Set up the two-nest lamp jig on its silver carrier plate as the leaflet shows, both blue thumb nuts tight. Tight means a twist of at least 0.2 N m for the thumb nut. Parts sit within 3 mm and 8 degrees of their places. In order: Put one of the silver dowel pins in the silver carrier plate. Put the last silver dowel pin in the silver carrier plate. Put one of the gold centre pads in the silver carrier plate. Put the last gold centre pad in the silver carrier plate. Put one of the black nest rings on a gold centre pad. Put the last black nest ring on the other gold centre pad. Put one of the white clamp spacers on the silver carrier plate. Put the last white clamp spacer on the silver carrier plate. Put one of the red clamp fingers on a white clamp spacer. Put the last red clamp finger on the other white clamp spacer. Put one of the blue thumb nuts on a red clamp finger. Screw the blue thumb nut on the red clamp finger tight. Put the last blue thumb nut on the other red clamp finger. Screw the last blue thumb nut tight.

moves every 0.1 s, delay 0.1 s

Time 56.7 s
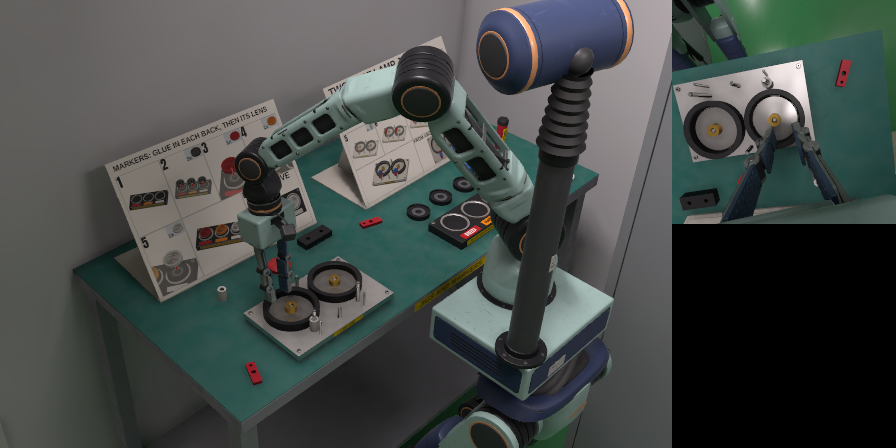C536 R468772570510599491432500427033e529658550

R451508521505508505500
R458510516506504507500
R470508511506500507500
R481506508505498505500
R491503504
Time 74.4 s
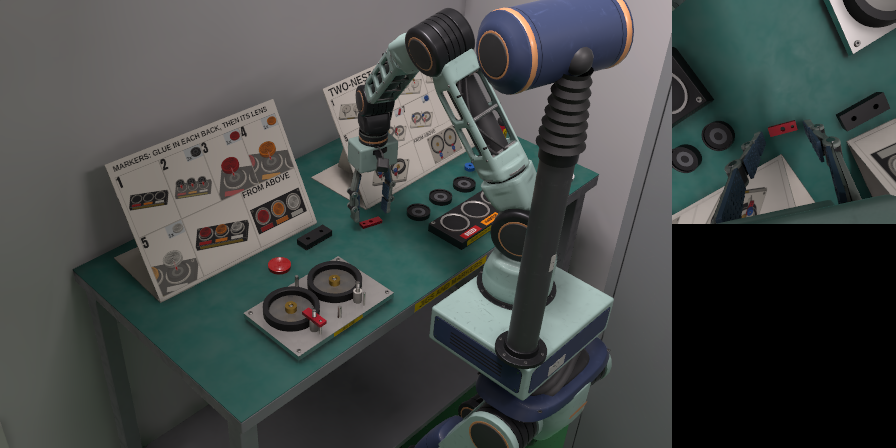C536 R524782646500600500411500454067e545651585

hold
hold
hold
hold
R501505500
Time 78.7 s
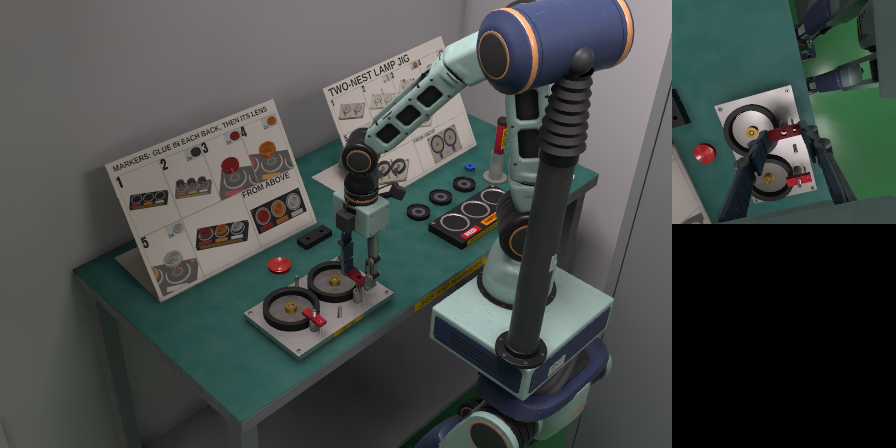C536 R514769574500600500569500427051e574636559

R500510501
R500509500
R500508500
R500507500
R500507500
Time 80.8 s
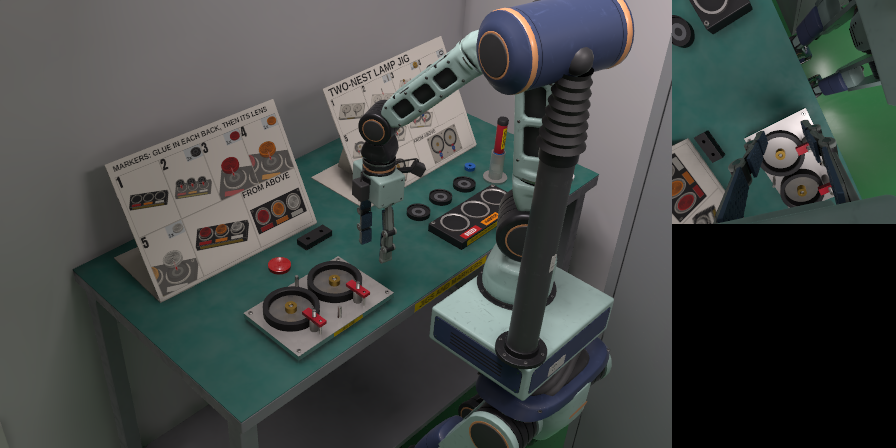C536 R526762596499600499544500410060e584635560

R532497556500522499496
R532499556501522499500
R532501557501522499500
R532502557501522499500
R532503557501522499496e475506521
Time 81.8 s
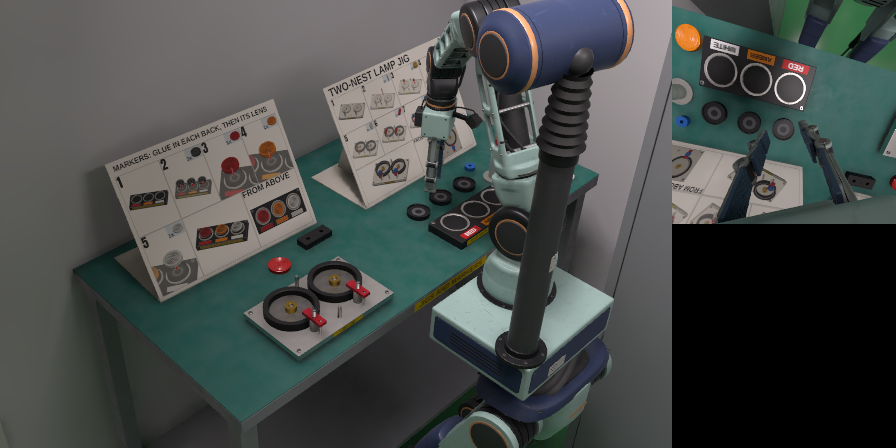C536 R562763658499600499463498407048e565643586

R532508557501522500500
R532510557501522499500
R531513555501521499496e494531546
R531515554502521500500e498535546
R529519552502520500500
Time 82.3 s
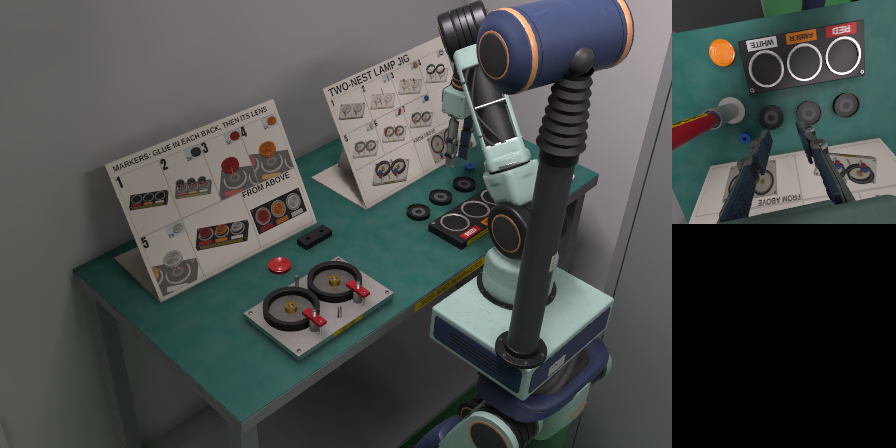C536 R580769688499600499429499430044e561660613

R525524544501517500500
R517525532501512500500
R509522518502507500500
R502514507502503500500
R499506502
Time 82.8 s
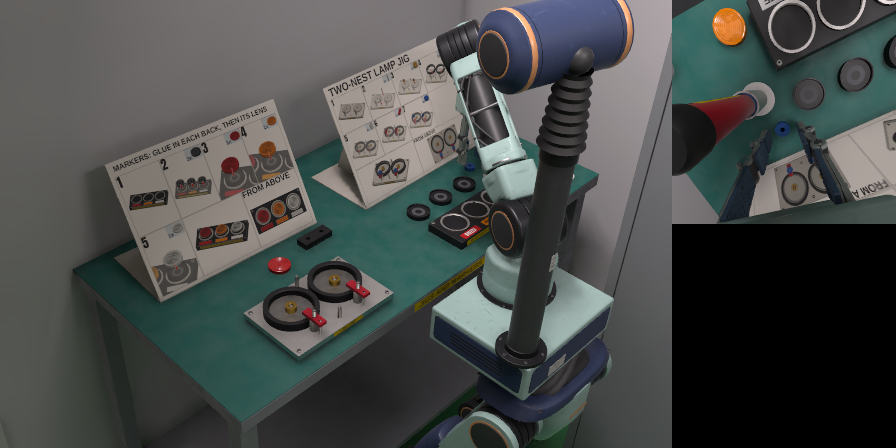C536 R589780703499600499416499445044e564674627

hold
hold
hold
hold
R501506500
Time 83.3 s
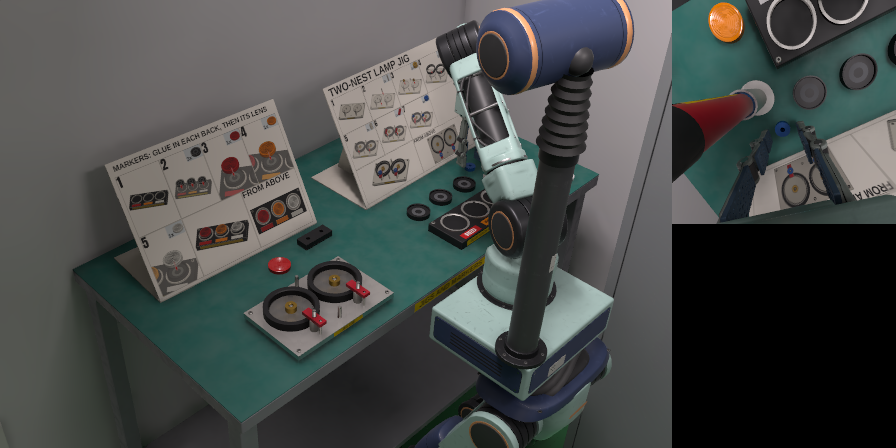C536 R589781703499600500416500445044e564674627

R502512500
R501514501
R501511501500500499500
R500506500
R500502500
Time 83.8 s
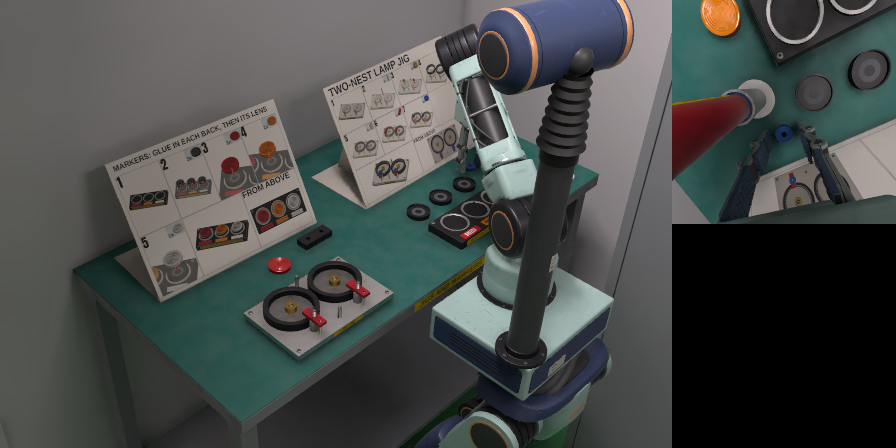C536 R589786703500600500417500445044e564677628

hold
R500500500500500500470
hold
hold
hold
hold
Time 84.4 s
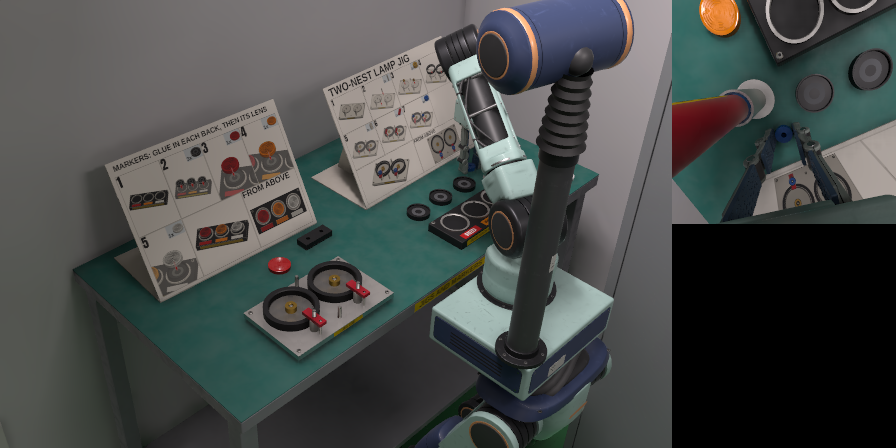C536 R589786703500600500417500445026e564677628

hold
hold
hold
Re505498500
Re516493500
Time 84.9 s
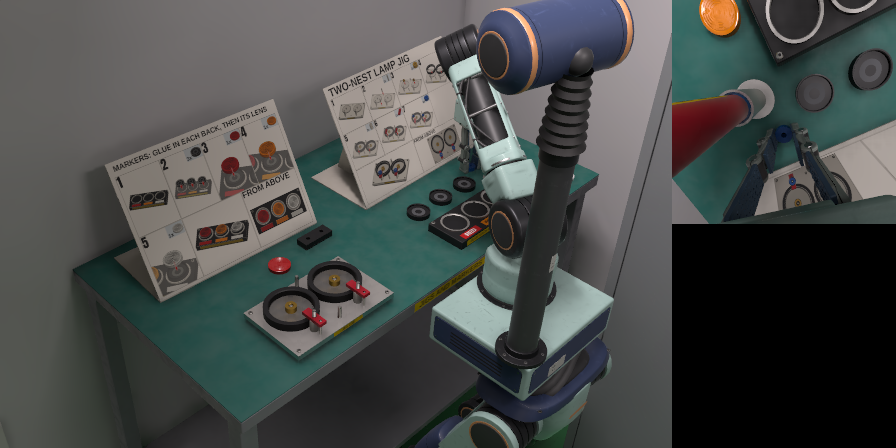C536 R589786703500600500417500445025e565676628

Re524489500
Re527489500
Re527491499
R500499500e527493499
Re527494500
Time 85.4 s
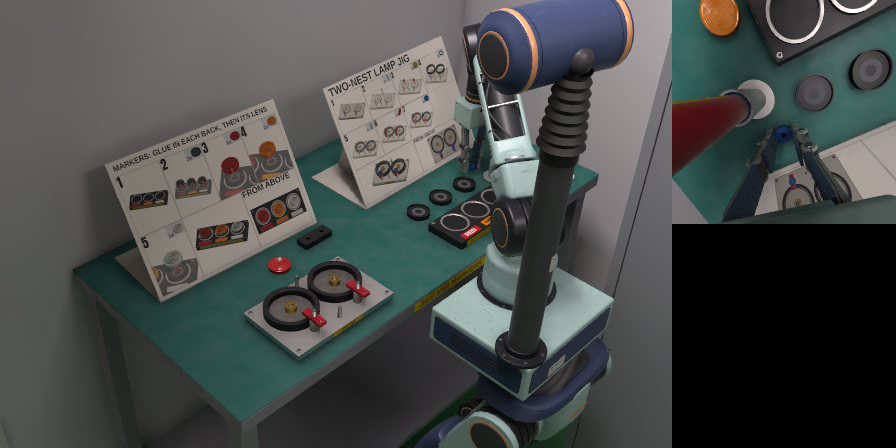C536 R589786703500600500416500445025e578671628

R500499501e527496500
Re527498500
Re527499500
R500499500e526500500
Re526502500
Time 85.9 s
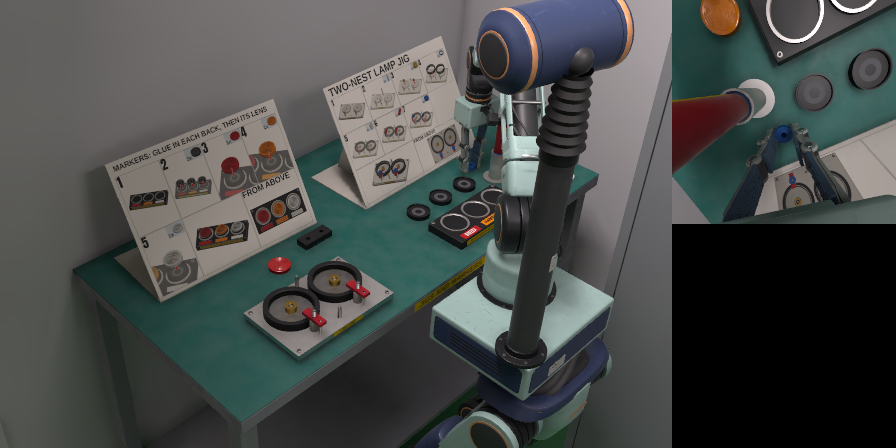C536 R589786703500600500416500445025e592670628

Re527504500
R500500500e527505500
Re527507500
R500499501e527509500
R500493499500498500500e520503497
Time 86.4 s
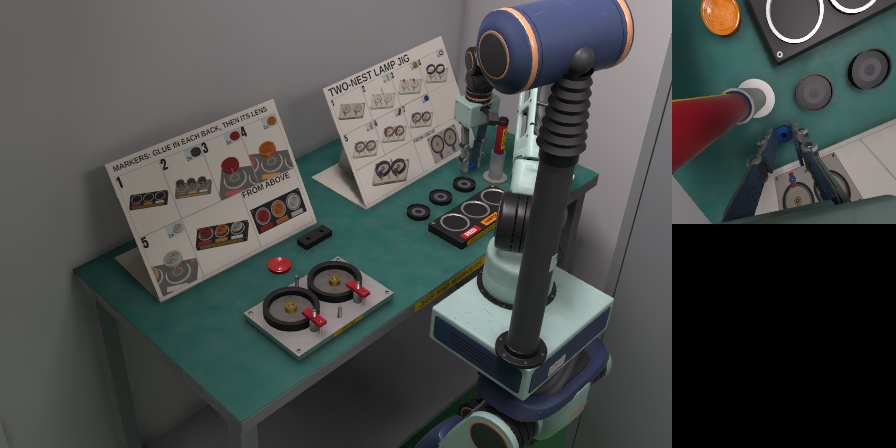C536 R589786703500600500416500445025e607674628

R498484496501496500500e509493492
R492476485500488500500
R484472472500477500500
R478473461500467500500
R473476453499461500500
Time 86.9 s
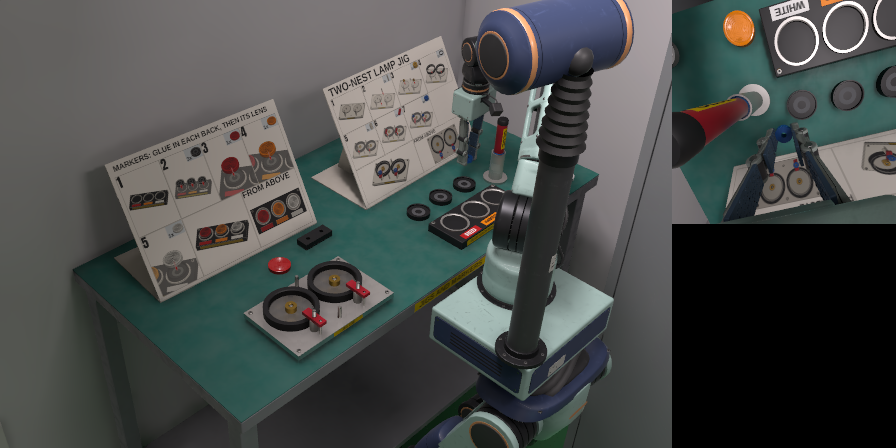C536 R583774692500600501439501421025e610663618

R472482450499458499500
R471485449499457499500e502478473
R471488448498457500500
R471489449498457500500
R471491450498457500500
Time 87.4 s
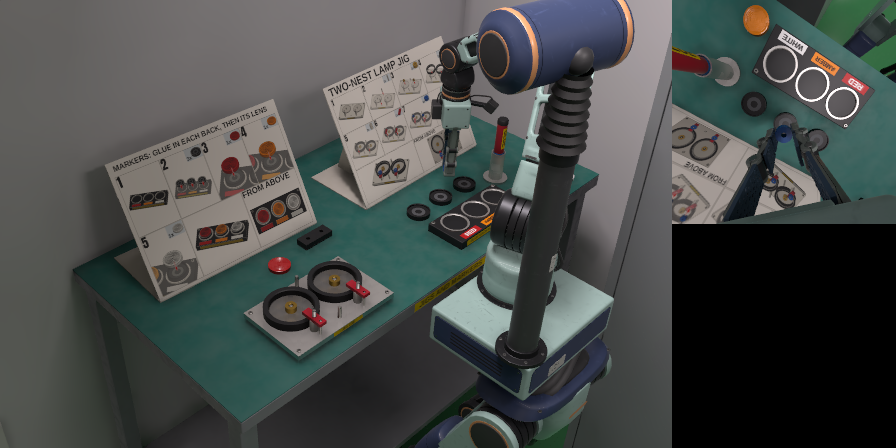C536 R567766665500600501515501401025e609650602

R471491449498457500500
R471492449499457500500e500489478
R472493450499457500500
R472494450498457500500
R471494450498458500500
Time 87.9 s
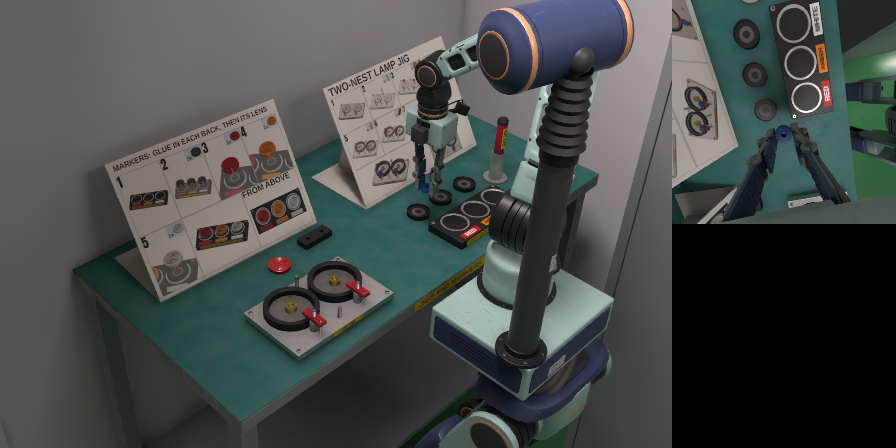C536 R551761637501600501583500444025e608643590

R471494450498458500500
R470494449498457501500
R470495450498457501500
R471496450499457501500
R470498449499457500500
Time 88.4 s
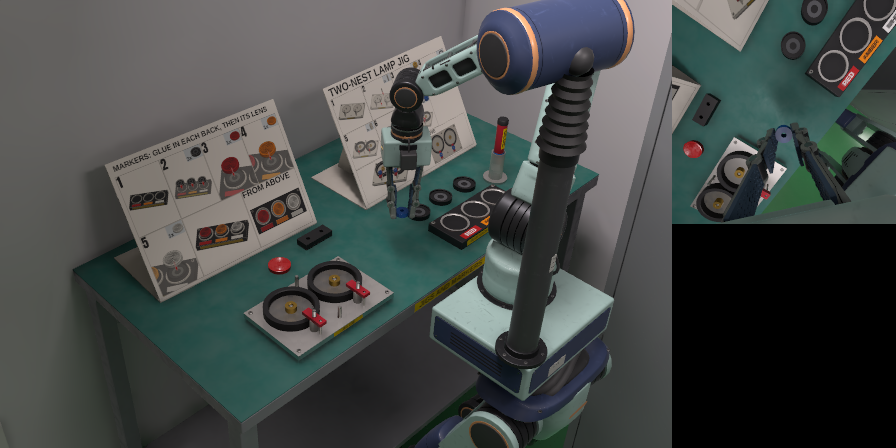C536 R535758610500600501598499521025e608644591

R470499449498457500500
R470501449498457500500
R470504449498457501500
R472509452498460501500e462505515
R475514458499465501500e458504510
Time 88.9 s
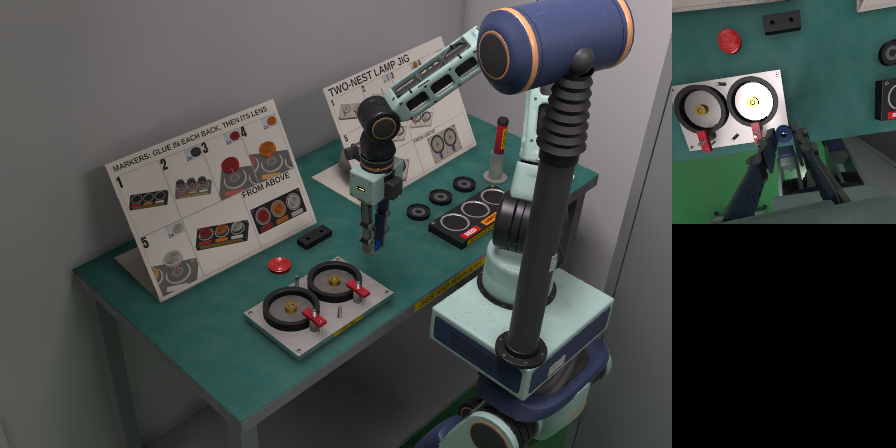C536 R519760583501600501552499585025e593647601

R481517469499474501500
R489517483499486501500
R495512494499495501500
R499505498
hold
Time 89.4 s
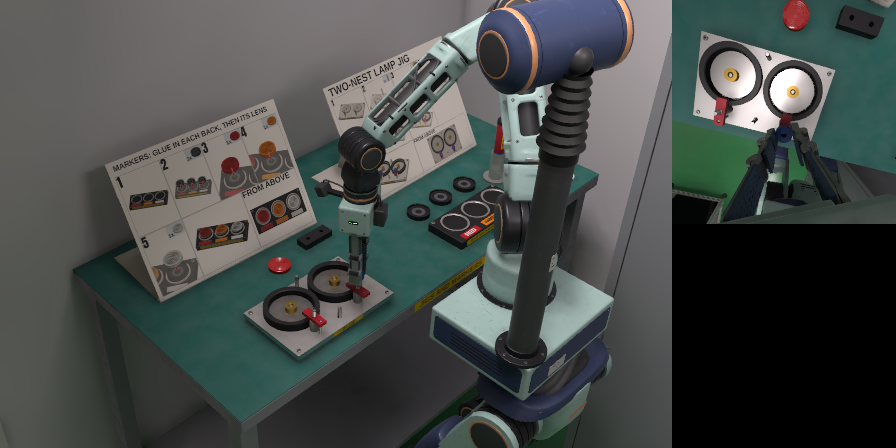C536 R514767573500600500528500596025e580649604

R500500500
hold
R500502500499500500500
R501504500
R501506501
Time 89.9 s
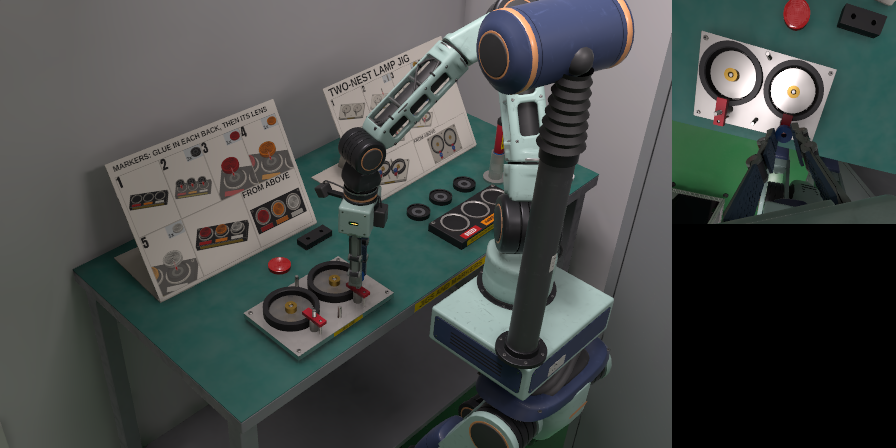C536 R514768574500600499529501596025e580649604

R500507500
R500507500
R500508500
R500505500
hold
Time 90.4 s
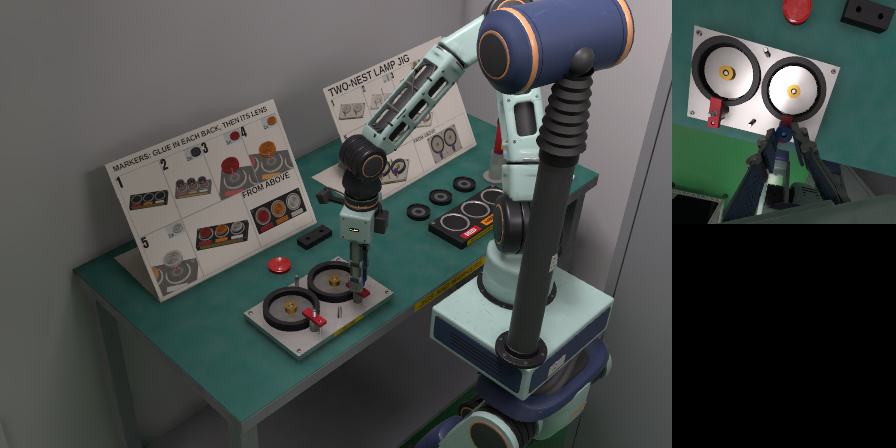C536 R514772573500600499529501596025e578650605

hold
R499501501500523500500
R500501501499547500500
R500501500500556500500
R500501500500556500500
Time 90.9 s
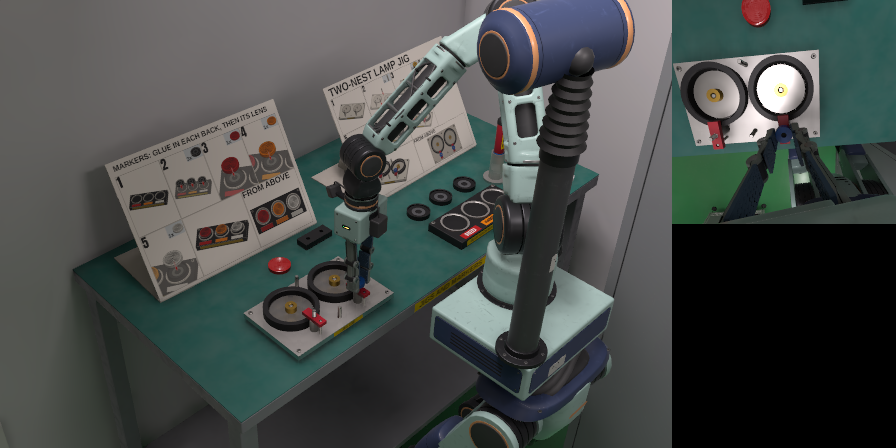C536 R514772573499600498575501566025e578644595

R500501500500556500500
R501501500501557500500
R501501500501556500500
R501501500500557499500
R501501500500556499500
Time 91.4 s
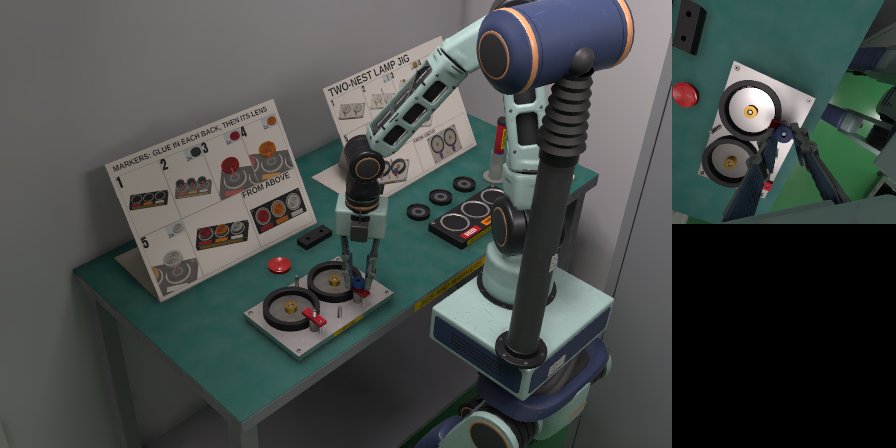C536 R514772573499600499594501467025e576638577

R501501500500557500500
R501501500500556500500
R501501500500557500500
R501501500500557500500
R501501500500556499500
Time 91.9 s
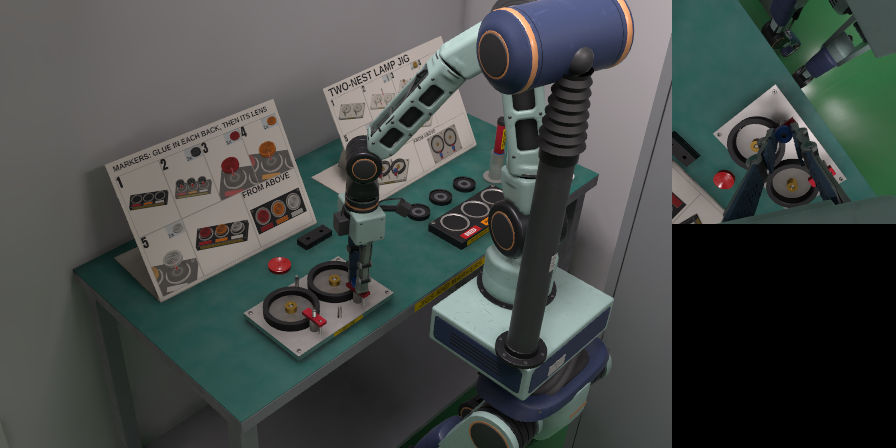C536 R514772574499600501516501401025e574637570

R501500499500556499500
R501500499500555500500
R501500499500556500500
R501500499500557500500
R501500499500557500500
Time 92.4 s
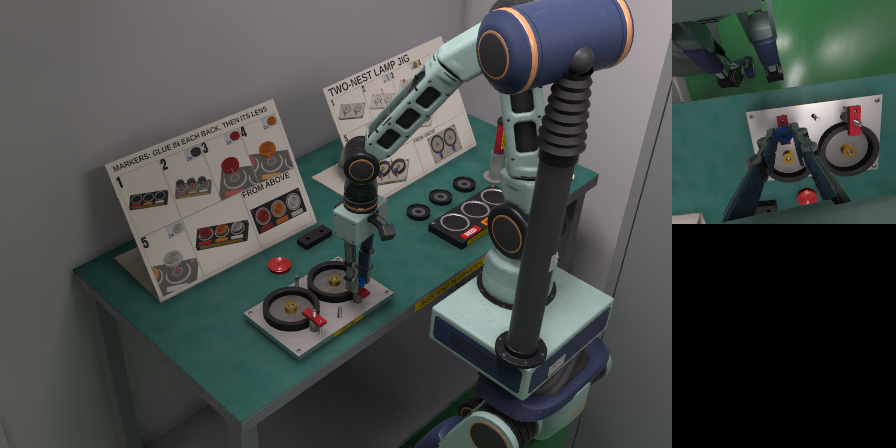C536 R514772574500600501421501438025e573637567

R501500499500556500500
R501500499499556500500
R500500499499556500500
R500500499500556500500
R500500499500555500500
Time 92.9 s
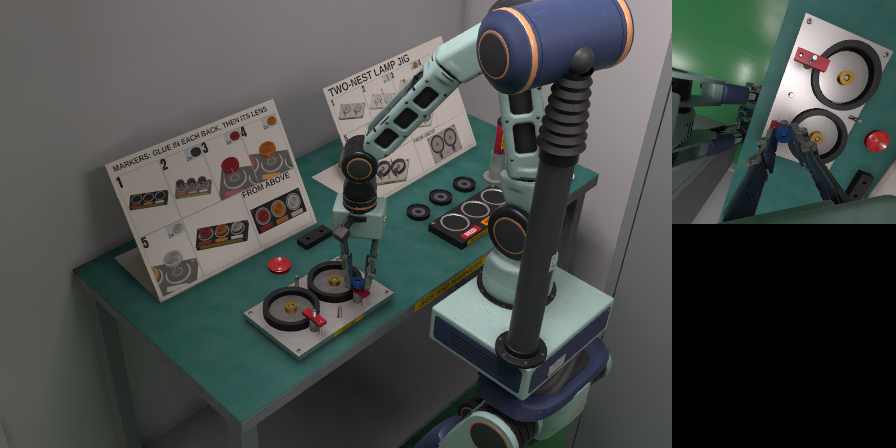C536 R514772574501600500408501538025e572637566

R500500499500557500500
R500500499500556500500
R500500499500556500500
R500500499500552500500
R500500499500536500500
